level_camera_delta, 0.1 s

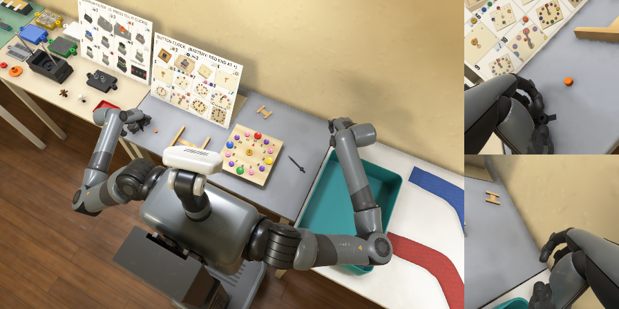R 359 1138 636, 0 100 0, -9 0 100, 18, tips 17 22 108, 26 70 109, 6 44 75, -13 40 66. L -457 1284 788, 1 100 0, -66 1 -75, 13, tips 18 -26 108, 26 -66 109, 6 -44 75, -13 -40 66. Base. Camera 1283, -3 89 45, 100 4 0

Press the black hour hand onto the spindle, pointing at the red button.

R500500500500500500501t500500500i500500500m500500500r500500499 L501502499500500500501t500500500i500500500m500500500r500500500 B500500500
